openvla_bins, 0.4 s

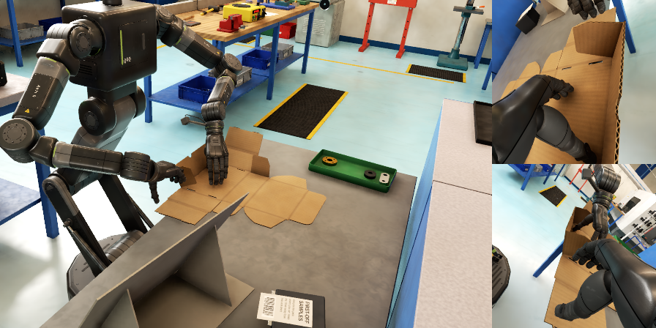R -250 77 1375, 6 73 68, 42 -64 64, 80, tips 15 0 124, 21 94 125, 5 94 125, -12 95 122, -28 94 107. L -123 36 1569, -6 90 42, -18 -43 89, 96, tips 15 15 122, 21 -106 124, 4 -105 125, -13 -107 121, -28 -103 103. Base. Camera 776, 8 -88 -46

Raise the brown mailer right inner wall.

121 152 120 115 124 133 212 128 128 128 128 128 128 128 128 128 128 128 128 128 129 128 128 128 128 128 128 128 254 129 127 128 128 128 128 128 127 128 128 128 128 128 128 128 128 128 128
